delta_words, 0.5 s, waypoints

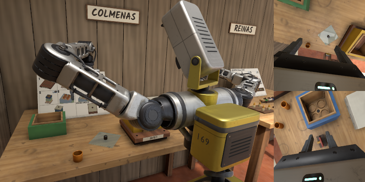R 380 311 1144, -45 88 -12, -25 1 97, 42. L -217 229 752, 0 100 0, 90 0 44, 110. Base. Camera 1292, 1 25 97, 100 -4 0

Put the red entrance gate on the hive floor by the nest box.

R left 2 away 1 tipaway 0 L left 1 down 1 near 1 tipaway 0 B495500475
